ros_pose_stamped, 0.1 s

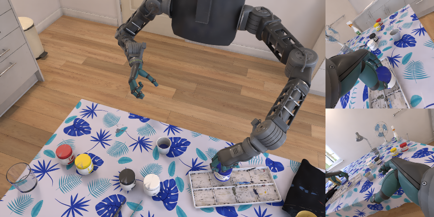R 454 -133 129, 31 85 -43, 94 -34 0, 80, tips 15 -1 124, 24 94 126, 6 94 125, -10 41 66. L 689 258 85, 1 1 -100, -48 88 1, 50, tips 16 -11 124, 25 -76 126, 7 -76 125, -10 -44 56. Base. Camera 1212 184 919, -64 -21 -74, -34 94 2
right_pose: {position: {x: 0.4542, y: -0.1335, z: 0.1287}, orientation: {x: -0.692, y: -0.484, z: -0.438, w: 0.308}}
right_gripper: {position: 0.0803}
right_thumb: {thumb_x: 0.0152, thumb_y: -0.0010, thumb_z: 0.1239}
right_index: {index_x: 0.0240, index_y: 0.0942, index_z: 0.1257}
right_middle: {middle_x: 0.0061, middle_y: 0.0945, middle_z: 0.1254}
right_ring: {ring_x: -0.0103, ring_y: 0.0407, ring_z: 0.0655}
left_pose: {position: {x: 0.6893, y: 0.2584, z: 0.0849}, orientation: {x: -0.246, y: 0.969, z: 0.004, w: 0.004}}
left_gripper: {position: 0.0497}
left_thumb: {thumb_x: 0.0159, thumb_y: -0.0111, thumb_z: 0.1244}
left_index: {index_x: 0.0245, index_y: -0.0758, index_z: 0.1257}
left_middle: {middle_x: 0.0070, middle_y: -0.0759, middle_z: 0.1246}
left_ring: {ring_x: -0.0104, ring_y: -0.0437, ring_z: 0.0555}
base: {forward: 0.0000, left: 0.0000, turn_left: 0.000}

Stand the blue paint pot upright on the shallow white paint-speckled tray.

right_pose: {position: {x: 0.4541, y: -0.1333, z: 0.1287}, orientation: {x: -0.692, y: -0.484, z: -0.438, w: 0.308}}
right_index: {index_x: 0.0240, index_y: 0.0949, index_z: 0.1257}
right_middle: {middle_x: 0.0062, middle_y: 0.0950, middle_z: 0.1255}
right_ring: {ring_x: -0.0103, ring_y: 0.0407, ring_z: 0.0656}
left_pose: {position: {x: 0.6906, y: 0.2590, z: 0.0839}, orientation: {x: -0.246, y: 0.969, z: 0.004, w: 0.004}}
left_gripper: {position: 0.0347}
left_thumb: {thumb_x: 0.0199, thumb_y: -0.0585, thumb_z: 0.1092}
left_index: {index_x: 0.0213, index_y: -0.0509, index_z: 0.1187}
left_middle: {middle_x: 0.0060, middle_y: -0.0548, middle_z: 0.1167}
left_ring: {ring_x: -0.0104, ring_y: -0.0438, ring_z: 0.0556}
